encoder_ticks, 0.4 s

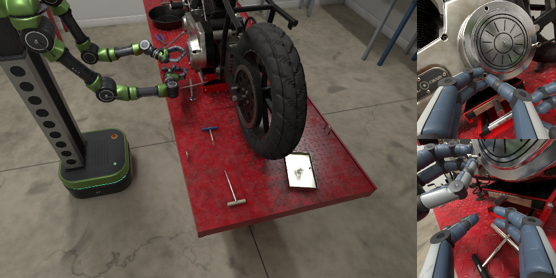R joints -1 24 62 86 -90 9, 691 8 885, 61 77 -20, 76 -63 -12, 26, tips 0 -22 145, 12 21 146, -12 21 146. L joints -7 7 94 58 -45 -1, 717 61 967, 97 -21 15, -9 -83 -55, 0, tips 0 6 144, 12 -12 147, -12 -5 144. Torso joints 569. Base. Camera 502 -1423 1906, 17 63 -76, 97 -23 2
2033,2323,2753,3022,1025,2149,26,0,-22,145,12,21,146,-12,21,146,1965,2132,3116,2706,1533,2036,0,0,6,144,12,-12,147,-12,-5,144,569,0,0,2048

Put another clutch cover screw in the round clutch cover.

2033,2323,2753,3022,1026,2148,26,0,-23,145,12,21,146,-12,21,146,1958,2131,3085,2767,1583,1942,0,0,3,143,12,-7,145,-12,-4,144,569,0,0,2048
